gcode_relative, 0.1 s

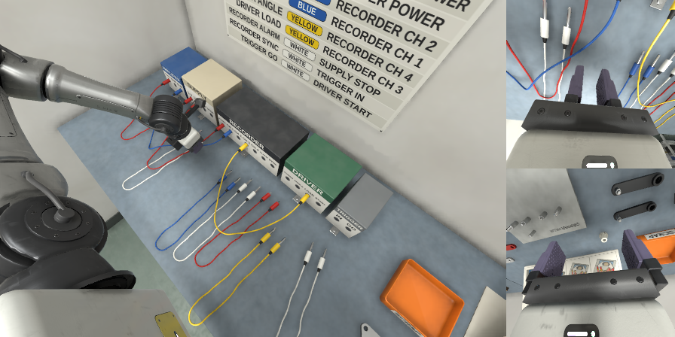R 355 -446 957, 0 0 -100, 0 100 0, 94. L 317 479 918, 21 4 -98, 15 -99 -1, 24. Base. Head 50 62. Camera 201 49 1512, 30 36 -88, 77 -64 0

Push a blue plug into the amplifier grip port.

T2 G91 G1 X0.3 Y-16.8 Z-4.3
